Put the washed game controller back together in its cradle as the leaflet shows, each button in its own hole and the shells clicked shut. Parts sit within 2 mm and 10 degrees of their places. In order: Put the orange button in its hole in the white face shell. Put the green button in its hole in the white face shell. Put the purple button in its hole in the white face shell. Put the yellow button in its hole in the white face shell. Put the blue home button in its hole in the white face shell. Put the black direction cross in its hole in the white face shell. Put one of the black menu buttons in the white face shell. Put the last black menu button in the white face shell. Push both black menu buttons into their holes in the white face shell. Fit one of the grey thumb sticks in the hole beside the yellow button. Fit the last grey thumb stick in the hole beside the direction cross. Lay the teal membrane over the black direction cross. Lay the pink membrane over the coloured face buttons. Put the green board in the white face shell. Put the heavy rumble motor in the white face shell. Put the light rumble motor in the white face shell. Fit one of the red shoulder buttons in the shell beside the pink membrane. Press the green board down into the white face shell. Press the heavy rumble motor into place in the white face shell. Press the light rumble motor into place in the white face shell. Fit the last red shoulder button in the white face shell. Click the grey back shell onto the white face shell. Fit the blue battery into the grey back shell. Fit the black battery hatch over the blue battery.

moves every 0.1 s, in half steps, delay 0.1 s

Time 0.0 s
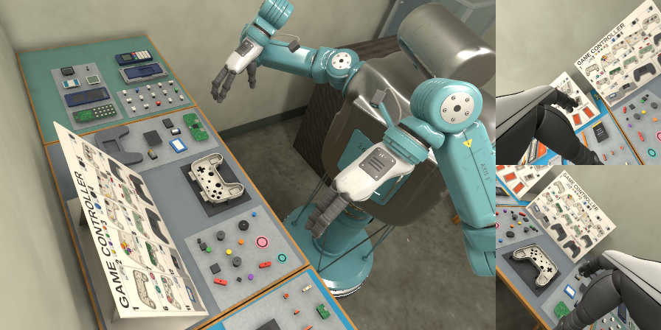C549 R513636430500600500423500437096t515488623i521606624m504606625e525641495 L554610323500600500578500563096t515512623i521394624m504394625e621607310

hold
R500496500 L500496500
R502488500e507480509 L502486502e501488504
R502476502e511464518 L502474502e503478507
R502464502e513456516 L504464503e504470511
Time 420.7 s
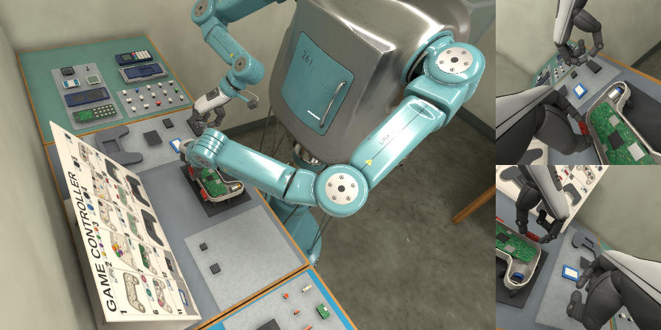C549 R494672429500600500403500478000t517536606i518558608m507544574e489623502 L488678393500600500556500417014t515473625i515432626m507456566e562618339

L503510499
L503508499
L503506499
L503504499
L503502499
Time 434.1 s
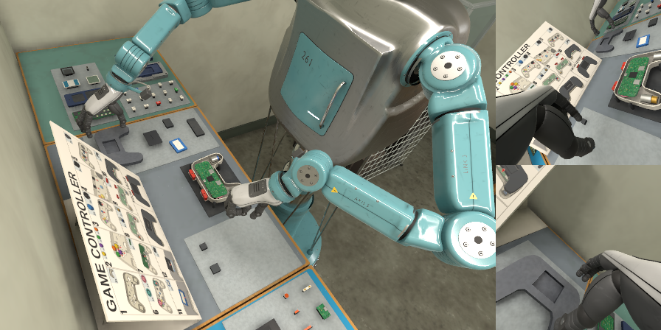C549 R424675420500600500414500449078t515500625i521593626m504593625e477606496 L522662349499600500600501507021t515478624i515428625m507457574e609611314

L514498481500494500500
L507498493
hold
L500500500
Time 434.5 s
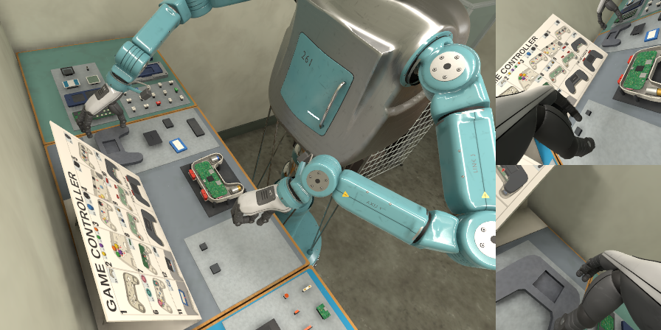C549 R424675421500600500414500449078t515500625i521593626m504593625e477606496 L525662345499600500599501511021t515478624i515428625m507457574e614609313

hold
R503502495
R510508480498500503500
R515516467495500509500
R518526462494500510500
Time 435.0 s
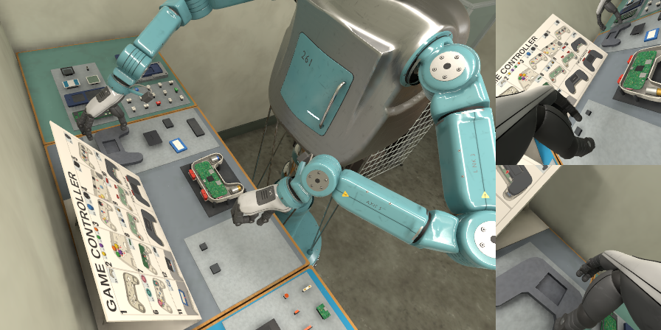C549 R425676418498600499414498449078t515500625i521593626m504593625e477607495 L525662345500600500599500511021t515478624i515428625m507457574e614609313

R516532465494500510500e511524478
R510532480496500507500e508518484
R502526497e507512493
R502518501499500502500e505508496
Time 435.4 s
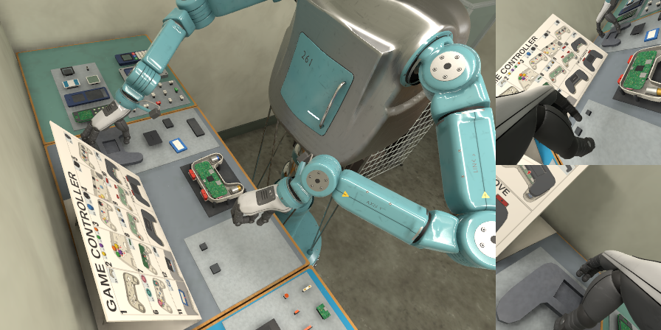C549 R427683412492600496414491449078t515500625i521593626m504593625e479612491 L525662345500600500599500511021t515478624i515428625m507457574e614609313

R500510500
R500506500
hold
hold
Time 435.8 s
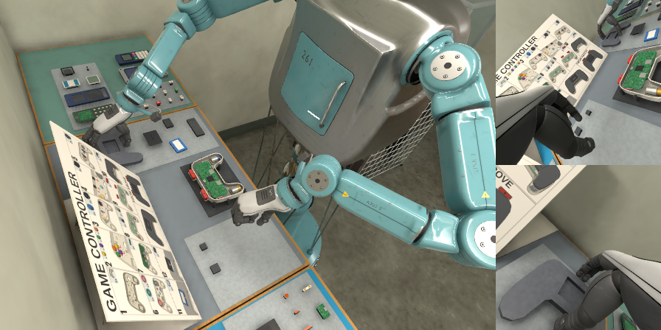C549 R428685412492600495414491449078t515500625i521593626m504593625e480613490 L525662345500600500599500511021t515478624i515428625m507457574e614609314

Rm500499500
Rt500504500i500496500m500495500
hold
Rt500504500i500496500m500495500
Rt500504500i500496500m500495500
Rt500504500i500496500m500495500
